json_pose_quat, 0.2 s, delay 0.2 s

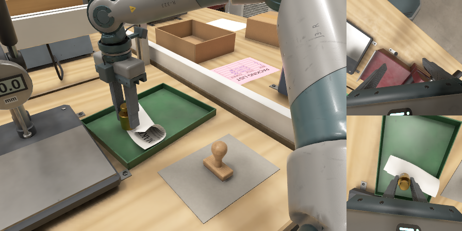R 430 -626 32, 0 0 -100, -84 55 0, 40. L 678 -80 245, 0 0 -100, 0 100 0, 128. Camera 213 -121 409, 16 -81 -57, -98 -17 -3
{"right": {"position": [0.430, -0.626, 0.032], "rotation": [0.002, 0.475, -0.880, 0.000], "gripper": 0.040}, "left": {"position": [0.678, -0.080, 0.245], "rotation": [0.002, 0.000, -1.000, -0.001], "gripper": 0.128}}

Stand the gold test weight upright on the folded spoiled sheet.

{"right": {"position": [0.427, -0.624, 0.035], "gripper": 0.025}, "left": {"position": [0.678, -0.079, 0.245]}}
